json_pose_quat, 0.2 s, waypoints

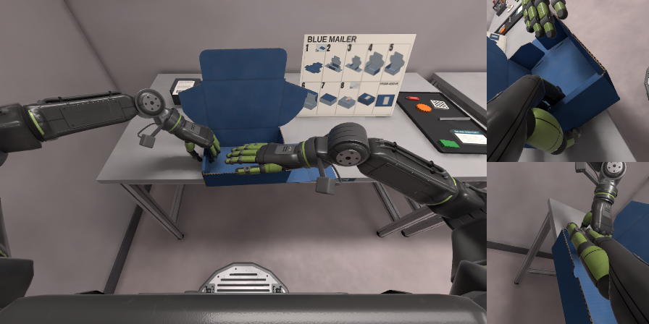R 348 -41 913, -4 28 -96, 40 88 24, 26, tips 56 104 74, 26 142 99, -1 149 107, -17 144 98, -40 123 85. L 460 124 866, 0 -2 -100, 0 100 -2, 21, tips 15 -29 124, 21 -66 125, 4 -65 125, -12 -65 121, -28 -69 109. Base. Head 0 52. Camera 97 0 1315, 61 0 -79, 0 -100 0
{"right": {"position": [0.348, -0.041, 0.913], "rotation": [0.047, -0.201, -0.969, -0.136], "gripper": 0.026, "thumb": [0.056, 0.104, 0.074], "index": [0.026, 0.142, 0.099], "middle": [-0.001, 0.149, 0.107], "ring": [-0.017, 0.144, 0.098], "little": [-0.040, 0.123, 0.085]}, "left": {"position": [0.460, 0.124, 0.866], "rotation": [0.001, 0.001, -1.000, 0.010], "gripper": 0.021, "thumb": [0.015, -0.029, 0.124], "index": [0.021, -0.066, 0.125], "middle": [0.004, -0.065, 0.125], "ring": [-0.012, -0.065, 0.121], "little": [-0.028, -0.069, 0.109]}, "base": [0.000, 0.000, 0.000], "head": [-0.001, 0.908]}

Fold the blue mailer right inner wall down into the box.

{"right": {"position": [0.348, -0.121, 0.913], "rotation": [0.032, -0.191, -0.973, -0.128], "gripper": 0.029, "thumb": [0.055, 0.104, 0.075], "index": [0.027, 0.143, 0.098], "middle": [0.004, 0.153, 0.102], "ring": [-0.018, 0.144, 0.099], "little": [-0.040, 0.123, 0.086]}, "left": {"position": [0.460, 0.124, 0.896], "rotation": [0.003, 0.001, -1.000, 0.010], "index": [0.021, -0.065, 0.125], "middle": [0.004, -0.066, 0.125]}}
